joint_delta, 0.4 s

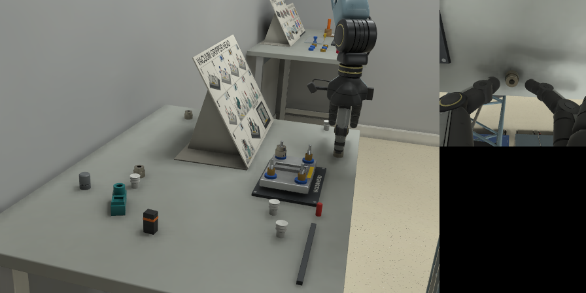R joints 49 89 7 131 11 -41 24, 255 -145 44, 0 0 -100, 15 -99 0, 42, tips 0 -34 176, 30 124 157, 0 31 178, -30 124 157. Torso joints 911. Base. Camera 49 1141 488, 37 -86 -35, -91 -41 5

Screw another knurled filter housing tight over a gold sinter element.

R500522498477497500500501t500500500i500500500m500501500r500500500 B500500500
